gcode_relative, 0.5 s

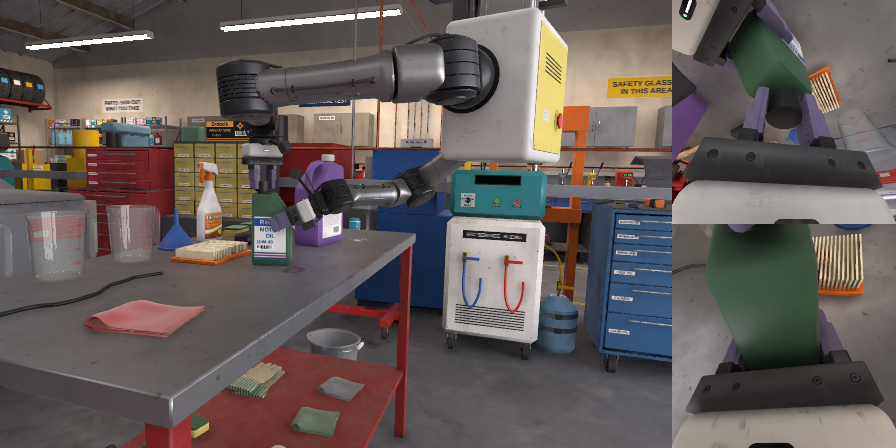R 528 157 992, 77 49 -42, 54 -84 0, 58. L 563 178 1092, 0 0 -100, 38 92 0, 34. Base. Camera -302 1054 1135, 58 -81 -12, -81 -58 2

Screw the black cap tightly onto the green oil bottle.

T1 G91 G1 X0.0 Y0.0 Z0.0 A0.0 B0.0 C0.0 S47.9
T2 G91 G1 X-0.4 Y-0.5 Z-0.2 A-0.1 B0.2 C-14.9 S28.4
